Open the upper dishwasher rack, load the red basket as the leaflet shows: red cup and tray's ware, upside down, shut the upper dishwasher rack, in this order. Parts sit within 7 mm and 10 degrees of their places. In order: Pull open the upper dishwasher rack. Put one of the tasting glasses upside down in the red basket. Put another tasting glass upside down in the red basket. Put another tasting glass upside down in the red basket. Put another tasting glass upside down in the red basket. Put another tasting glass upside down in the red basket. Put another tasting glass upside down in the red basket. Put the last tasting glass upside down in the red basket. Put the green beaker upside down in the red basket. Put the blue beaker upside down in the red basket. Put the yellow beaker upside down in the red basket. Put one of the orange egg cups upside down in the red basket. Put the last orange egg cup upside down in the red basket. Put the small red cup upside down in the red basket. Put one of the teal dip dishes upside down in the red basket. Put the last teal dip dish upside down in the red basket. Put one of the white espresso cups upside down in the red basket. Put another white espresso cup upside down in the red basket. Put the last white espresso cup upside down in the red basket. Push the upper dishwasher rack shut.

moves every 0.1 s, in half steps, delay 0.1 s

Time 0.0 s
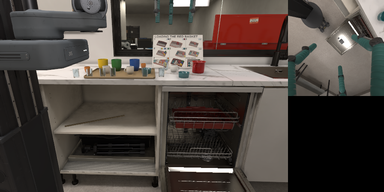C519 R529490437500600500502500600128e474409415

hold
R504504496503502497500
R510508490506506494493
R519518476512510492500
R529526464516514488483
R538536453520518486500
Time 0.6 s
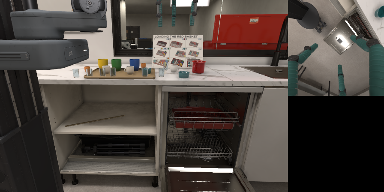C519 R532493433505600506507494600119e473408412

R544542445524520485482
R548546440526520484500
R550548433527520482480
R551550429529520484500
R553552425530522485483
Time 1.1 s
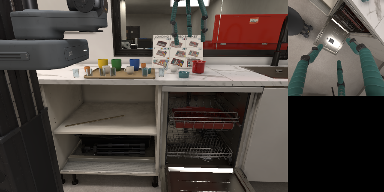C519 R544505418521594526522469592087e475408399

R557554424532522484500
R556554422533522485479
R554552421531520487500
R554548424531518487484
R551544429531518487500
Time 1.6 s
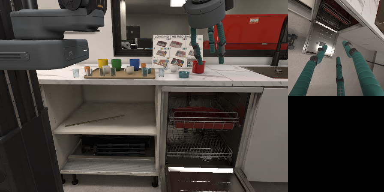C519 R559520398538580546534442574061e491415377

R548542432531518489487
R545538438530516491500
R541530444527514491500
R531520457523510492500
R519512471517508495500
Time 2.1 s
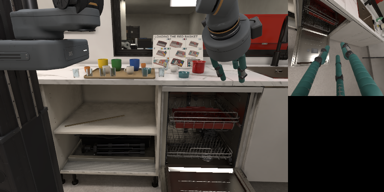C519 R570530381550563560538422550046e505432353

R510506485510506496500
R506502494
hold
hold
hold
B505500500
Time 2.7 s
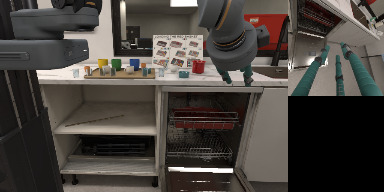C519 R572532378553557562537418544046e506438347

B518500500
B533500501
B545499501
B551499501
B549500500
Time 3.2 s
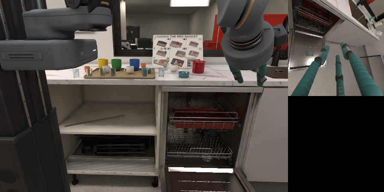C519 R585531378553557562537418544046e519438347

B540499500
B523499500
B507500502
B498500509
B498500521
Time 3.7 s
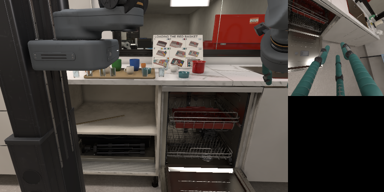C519 R603532378553558562538418544046e537438347

B499500534
R506504503 B500500545
B501500555
B501500564
B500500570
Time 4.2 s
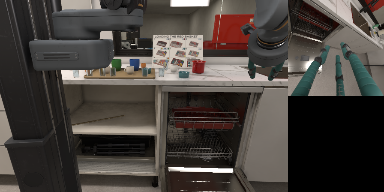C519 R602532401544557569531418548046e541438362

B500500574
B500500575
B500500574
B500500570
B500500565
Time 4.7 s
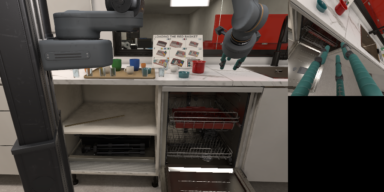C519 R593532448523558578516418555046e545438393

B500500558
B500500548
B500500536
B500500523
B500500511
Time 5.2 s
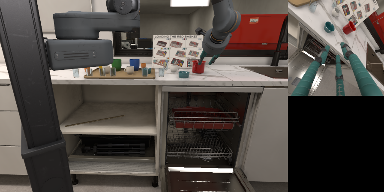C519 R578532479507558581505418558046e543438416

hold
hold
hold
hold
hold
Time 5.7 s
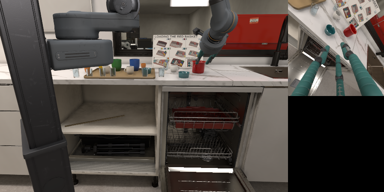C519 R577532482505558582504418557046e542438418

R500504500
R500510500e500510500
R500518500e499518499
R500526500e497526500
R500534500e499534501
R500542500e501542501
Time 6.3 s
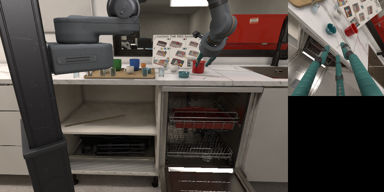C519 R577536482505558582504418557046e542442418

R500548500e503546500
R500552500e504548499
R500548500e503546500
R500542500e500542500
R500540500e499540501
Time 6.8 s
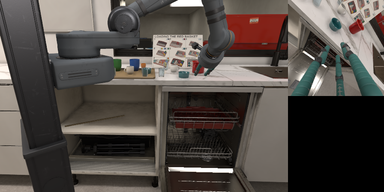C519 R577549482505557582504418557046e543455418

R500542500e500540500
R500540500e500540500
R500540500e500540500
R500538500e500538500
R500538500e500538500
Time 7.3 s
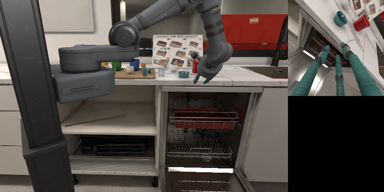C519 R577560482505557582504418557046e543466418

R500538500e500538500
R500538500e500538500
R500538500e500538500
R500538500e500538500
R500538500e499538501
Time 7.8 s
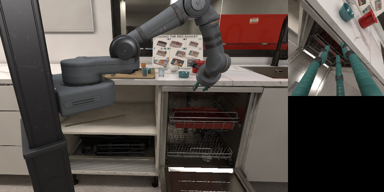C519 R577570482505557582504418557046e543476418

R500536500e497538500
R500540500e499540499
R500542500e500542500
R500542500e500542500
R500544500e500544500
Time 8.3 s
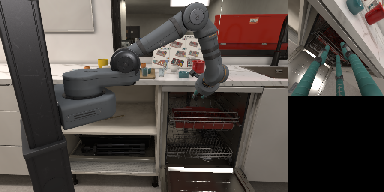C519 R577581482505558582504418557046e543487418

R500546500e500544500
R500544500e500544500
R500544500e500542500
R500540500e500540500
R500538500e499538501
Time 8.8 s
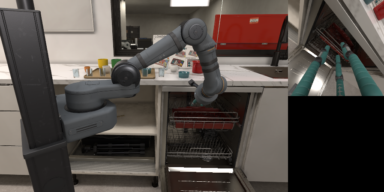C519 R577593482505557582504418557046e543499418

R500538500e499538501
R500536500e499536499
R500530500e496532498
R501520499e494524500
R500512500e497514500
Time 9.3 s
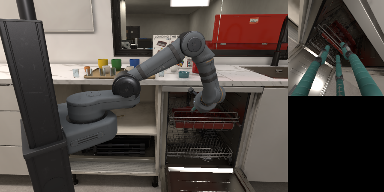C519 R577603482505558582504418557046e543509418

hold
hold
hold
hold
R500506508
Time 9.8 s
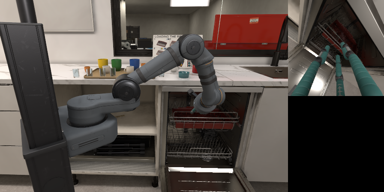C519 R577604482505558582504418557046e542511418

R498510518500500500496
R496518534
R493526548500498500494
R493534562
R491536569500498500494
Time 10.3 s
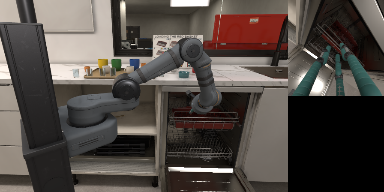C519 R576609490504557582503418557038e543514423

R491538572
R494538569499500499500
R494538566
R494538564
R497536558500500500500
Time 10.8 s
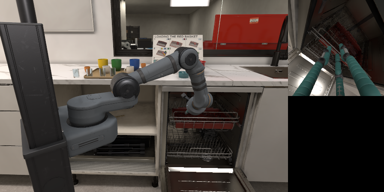C519 R573620509503558582503418558032e544524438

R502532551
R503526538
R502518528
R501510516
R501506507500500497468
